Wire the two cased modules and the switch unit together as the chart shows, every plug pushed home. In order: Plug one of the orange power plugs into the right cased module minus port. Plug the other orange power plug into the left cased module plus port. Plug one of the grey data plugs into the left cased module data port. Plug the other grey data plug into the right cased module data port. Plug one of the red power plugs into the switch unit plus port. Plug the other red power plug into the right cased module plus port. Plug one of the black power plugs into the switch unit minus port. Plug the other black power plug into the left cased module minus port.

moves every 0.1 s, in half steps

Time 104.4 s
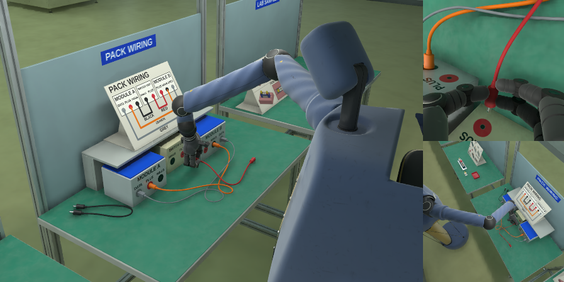C528 R485768706517590541464544418009t500482660i515512660m485514662e564635658

R459492524494510491500t500515491i500491495
R468496522497506493500t500514492i500492495
R477494519
R484494511t500515491i500491495
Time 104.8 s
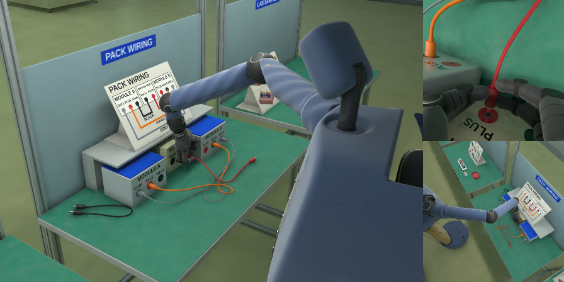C528 R478768711523590536462543418009t500482660i515512660m485514662e552637655

R492494505t500514492i500492495
R496496500
Rt500515490i500490494m500485492
Rt500517489i500489493m500484491
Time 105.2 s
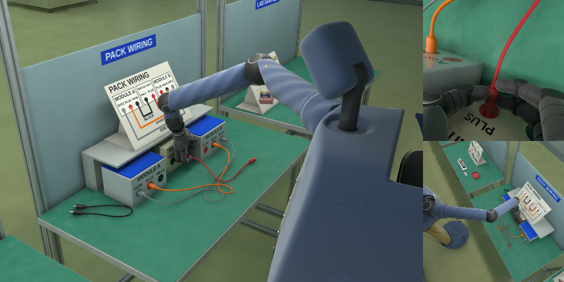C528 R476768712523590537463543418009t500482660i515512660m485514662e550638654

Rt500518489i500488493m500482491
R500496500
R492496505
R486496508
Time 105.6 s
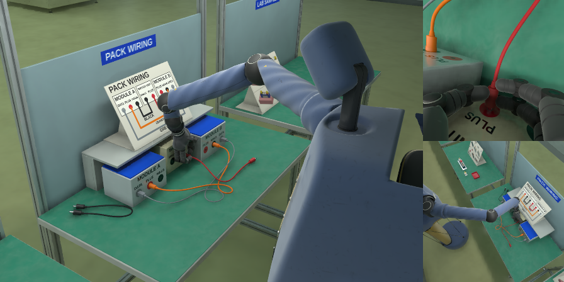C528 R475768712523590537463543418008t500482660i515512660m485514662e549638654

R482496510
R482496510
R481496512
R484496507
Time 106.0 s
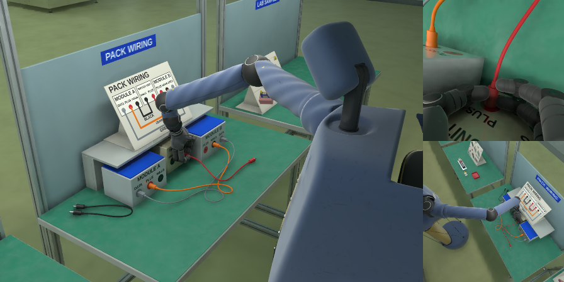C528 R474768714523590537463543418008t500483660i515512660m485514662e546639653

R494496499
R500494496
R504494493
R505494491
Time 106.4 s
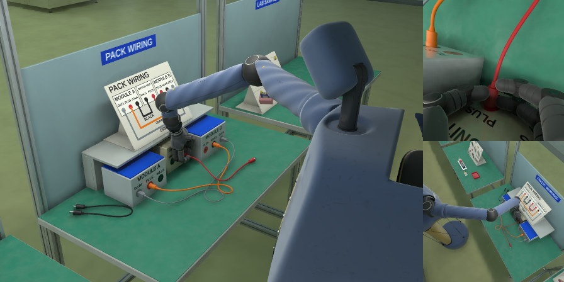C528 R473768713523590537462543418008t500482660i515512660m485514662e547639653

hold
hold
R504486490t500518488
R502476485t500514491i500492494m500488492
